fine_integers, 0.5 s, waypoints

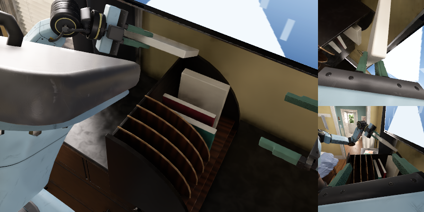R 461 -240 1405, 9 99 -12, 96 -5 27, 110. L 555 140 1386, 67 -66 -35, 49 3 87, 20. Camera -2 -213 1812, 62 32 -71, 53 -84 8
46099,-24033,140480,-12257,-14791,-13992,11000,55505,13955,138579,16228,10696,2795,1984

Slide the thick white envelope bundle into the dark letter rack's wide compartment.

46057,-24061,140509,-12250,-14788,-13993,11000,56209,3567,142067,16587,14557,-2127,0
